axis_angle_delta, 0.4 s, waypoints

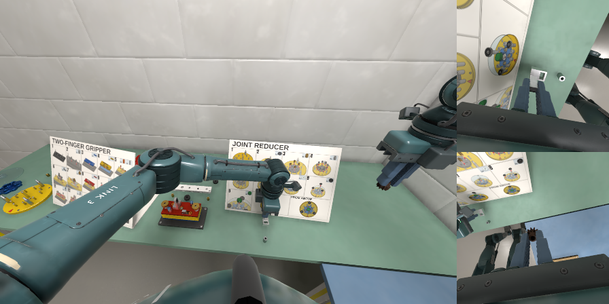R 391 -349 327, -1 -1 -100, 0 -100 1, 13. L 431 -100 81, 0 0 -100, -100 0 0, 13. Base. Head 5 38. Camera 115 8 601, 78 7 -62, 9 -100 0

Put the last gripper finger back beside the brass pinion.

right position: 0.0 0.0 0.0; gripper: 0.0
left position: 0.0 1.4 9.3; rotation: 0.63 0.77 -0.12 1.0; gripper: 0.0
base: 0.0 0.0 0.0
